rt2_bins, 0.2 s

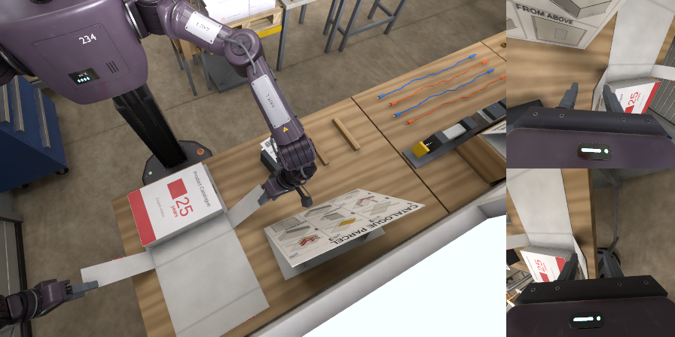R 630 -285 149, 0 42 -91, 0 -91 -42, 48. L 626 309 150, 0 -43 -90, 1 -90 43, 47. Base. Camera 803 160 908, -36 19 -91, 45 89 1

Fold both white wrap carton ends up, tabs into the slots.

0 127 137 135 124 129 128 149 127 119 135 135 129 128 151 128 128 128
